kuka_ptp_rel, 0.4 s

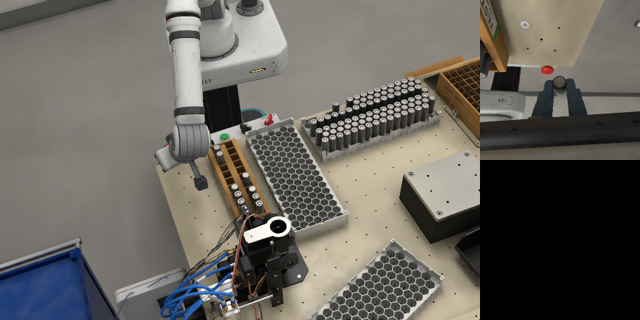R joints 11 42 87 -19 84 -25, 532 -167 94, -56 -21 -80, 36 -93 0, 17. Torso joints 430. Camera 1484 -107 1144, -65 6 -76, 21 97 -9

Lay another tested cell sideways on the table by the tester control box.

PTP_REL {A1 -0.38, A2 7.00, A3 -4.71, A4 -1.05, A5 5.19, A6 2.71}
GRIP(0.0)
